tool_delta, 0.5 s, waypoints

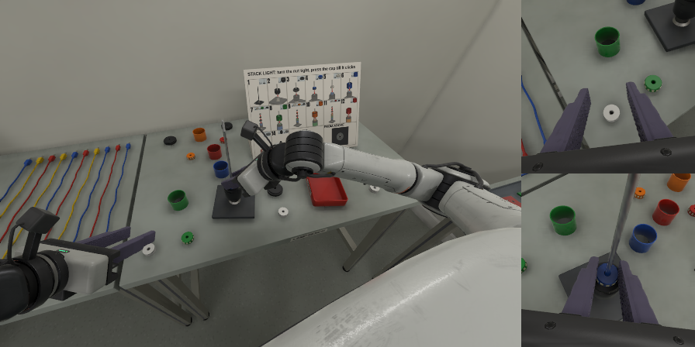R -79 397 361, -58 71 40, 57 0 82, 27. L -275 414 210, 12 71 69, 99 0 -16, 50. Base. Head -25 46. Camera 495, 0 72 70, 100 0 0

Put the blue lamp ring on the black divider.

R498500502500500500497 L500500500500500500500
